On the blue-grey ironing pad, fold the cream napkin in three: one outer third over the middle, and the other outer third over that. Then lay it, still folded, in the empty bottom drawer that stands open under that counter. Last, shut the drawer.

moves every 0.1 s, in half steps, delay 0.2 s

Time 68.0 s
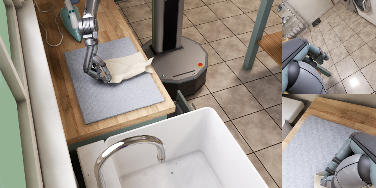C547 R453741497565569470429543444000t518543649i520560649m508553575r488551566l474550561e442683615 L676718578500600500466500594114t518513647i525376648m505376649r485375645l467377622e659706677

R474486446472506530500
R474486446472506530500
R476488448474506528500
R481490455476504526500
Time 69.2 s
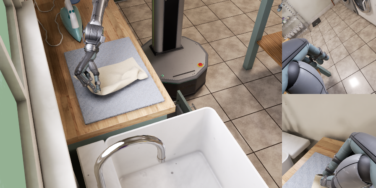C547 R443738479540574446419500441000t518543649i520560649m508553575r488551566l474550561e452682608 L676718578500600500466500594114t518513647i525376648m505376649r485375645l467377622e659706677

R501482508506504494500
R497470510511508487500
R493456513517512481500
R493448515520512476500
R493446517520512476500
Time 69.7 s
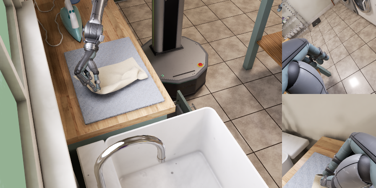C547 R443736479541574447418505443000t518543649i520560649m508553575r488551566l474550561e451682608 L676718578500600500466500594114t518513647i525376648m505376649r485375645l467377622e659706677

R497452514520510478500
R497464512515508485500
R501478508
hold
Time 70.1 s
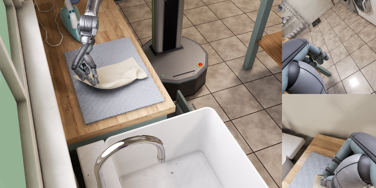C547 R442729481547574452416521450000t518543649i520560649m508553575r488551566l474550561e447677607 L676718578500600500466500594114t518513647i525376648m505376649r485375645l467377622e659706677

hold
hold
hold
R497498510510500505500
R491498519523502510500
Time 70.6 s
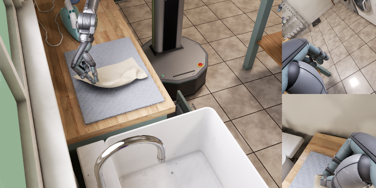C547 R442727482548574454416524452000t518543649i520560649m508553575r488551566l474550561e446675606 L676718578500600500466500594114t518513647i525376648m505376649r485375645l467377622e659706677

R488498525533504516500
R486498527538504519500
R486500529540504519500
R486500529540506519500
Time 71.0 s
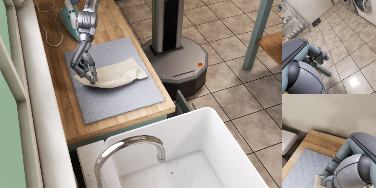C547 R440728484544582462414525456000t518543649i520560649m508553575r488551566l474550561e447673604 L676718578500600500466500594114t518513647i525376648m505376649r485375645l467377622e659706677

R486502529542506519500
R486500529540506519500
R492500523529502514500
hold
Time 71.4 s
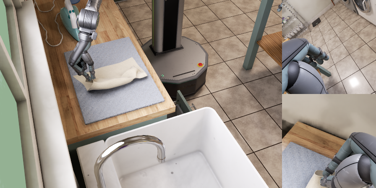C547 R437729489534592479410525464000t518543649i520560649m508553575r488551566l474550561e453667598 L676718578500600500466500594114t518513647i525376648m505376649r485375645l467377622e659706677

hold
hold
hold
R502494506500502502500
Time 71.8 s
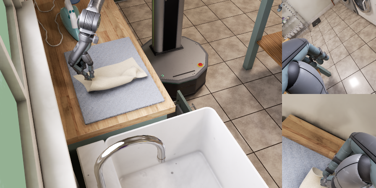C547 R436730491530595488409525466000t518543649i520560649m508553575r488551566l474550561e459661592 L676718578500600500466500594114t518513647i525376648m505376649r485375645l467377622e659706677

hold
hold
R503496508500500500500
hold
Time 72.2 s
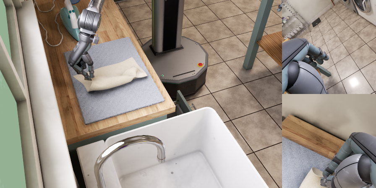C547 R436730491529595488409524467000t518543649i520560649m508553575r488551566l474550561e459661592 L676718578500600500466500594114t518513647i525376648m505376649r485375645l467377622e659706677

hold
hold
R496506506494498500500
R494516506488498501500
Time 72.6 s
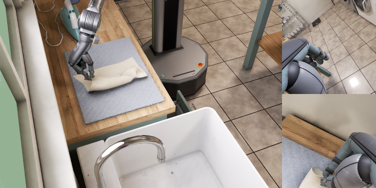C547 R436730491529595489409524467000t518543649i520560649m508553575r488551566l474550561e459661592 L676718578500600500466500594114t518513647i525376648m505376649r485375645l467377622e659706677

R490528507482498501500
R488532507478498502500
R490534503476496502500
R492536501474496502500
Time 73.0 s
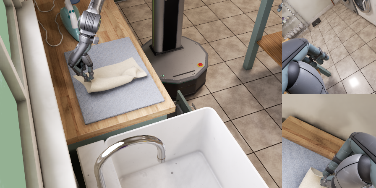C547 R435733491529594483409522465000t518543649i520560649m508553575r488551566l474550561e457665595 L676718578500600500466500594114t518513647i525376648m505376649r485375645l467377622e659706677

R494534494474496500500
R495532492474498500500
R495526490476498498500
R499522492480498500500
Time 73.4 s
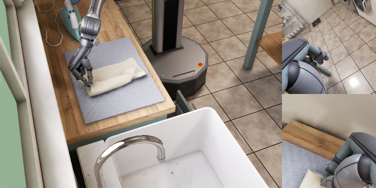C547 R433739489529592472410516460000t518543649i520560649m508553575r488551566l474550561e453673601 L676718578500600500466500594114t518513647i525376648m505376649r485375645l467377622e659706677

R500514496486500499500
hold
hold
hold
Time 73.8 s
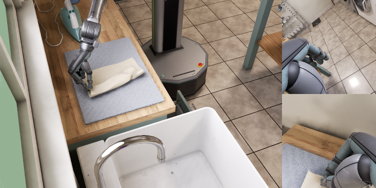C547 R432743487530588463410513458000t518543649i520560649m508553575r488551566l474550561e453676603 L676718578500600500466500594114t518513647i525376648m505376649r485375645l467377622e659706677

R500494504498500500500
hold
hold
R502498498496500500500
R503502490494498502500
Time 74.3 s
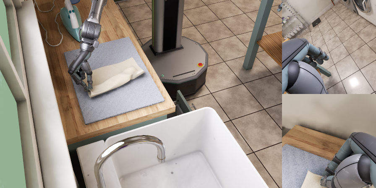C547 R432743487530588462410512458000t518543649i520560649m508553575r488551566l474550561e452677604 L676718578500600500466500594114t518513647i525376648m505376649r485375645l467377622e659706677

R507504483492498503500
R507502483492498505500
R505500490
hold
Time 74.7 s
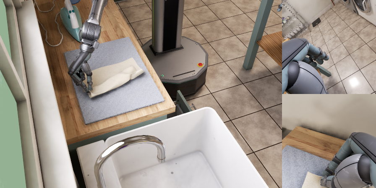C547 R433744485529587460410511457000t518543649i520560649m508553575r488551566l474550561e454676602 L676718578500600500466500594114t518513647i525376648m505376649r485375645l467377622e659706677

R502496502
hold
hold
hold
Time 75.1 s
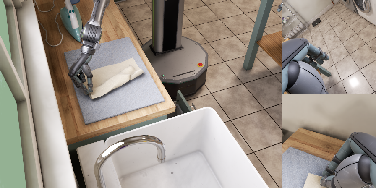C547 R433744483528586458410509457000t518543649i520560649m508553575r488551566l474550561e456675600 L676718578500600500466500594114t518513647i525376648m505376649r485375645l467377622e659706677

hold
hold
R503494508
hold
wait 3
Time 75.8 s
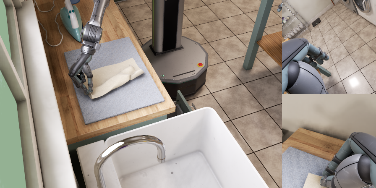C547 R433744483528586458410508457000t518543649i520560649m508553575r488551566l474550561e456676601 L676718578500600500466500594114t518513647i525376648m505376649r485375645l467377622e659706677

hold
Rt501513496i501492497m500500501r500500501l500500501
Rt501502498i500504500m500499506r500498505l500500503
Rt500492499i498516501m500499507r500497510l501498508
Rt500489499i497520501m500498510r500498506l501497508
Rt500488500i497523500m500499509
Rt500494500i499510499m500500503r500500502l501499503
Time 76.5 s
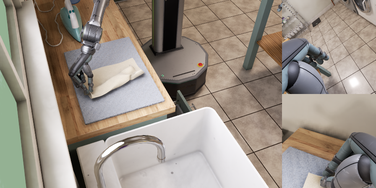C547 R433744483528586458410508457000t518542648i520562650m508552580r488549571l474549564e456676601 L676718578500600500466500594114t518513647i525376648m505376649r485375645l467377622e659706677

Ri500502499m500501502
hold
Rr500500502l500500501
hold
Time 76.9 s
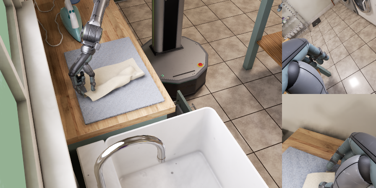C547 R433744483528586458410508457017t518532648i518580649m508552587r488548576l475546570e456676601 L676718578500600500466500594114t518513647i525376648m505376649r485375645l467377622e659706677

Rr500500502
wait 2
R500470504500496502500
R500446502500492504500
R511420507503486508500
R527412516505482510500
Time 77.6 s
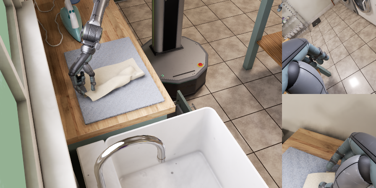C547 R433743483528587459411508456017t518532648i518580649m508552588r488548578l475546571e456676601 L676718578500600500466500594114t518513647i525376648m505376649r485375645l467377622e659706677

R540424519509474515500
R546444521511466519500
R554462522516460523500
R562470525516458525500
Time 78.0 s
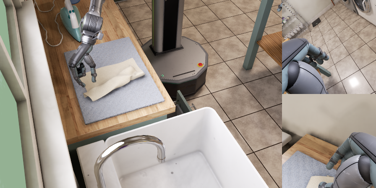C547 R436731485526589464415504447017t518532648i518580649m508552588r488548578l475546571e449677605 L676718578500600500466500594114t518513647i525376648m505376649r485375645l467377622e659706677

R572472529518458525500
R577472532518458525500
R581470532518456525500
R583470532518456525500
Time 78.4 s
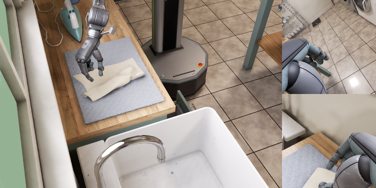C547 R446727489520595477428499430017t518532648i518580649m508552588r488548578l475546571e448678607 L676718578500600500466500594114t518513647i525376648m505376649r485375645l467377622e659706677

R583472532518456525500
R583474534518456525500
R583478534518458525500
R581482534516458525500
